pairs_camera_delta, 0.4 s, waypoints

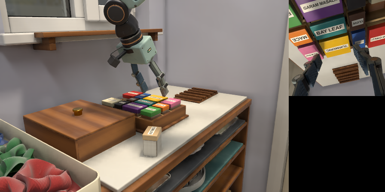R 30 -26 785, 35 72 60, -77 -15 62, 73. Camera 1080, -3 -96 -27

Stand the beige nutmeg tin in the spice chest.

position x=-9 y=+23 z=-148 rotation rx=-11.7 ry=-15.7 rz=+2.8 grip=-26
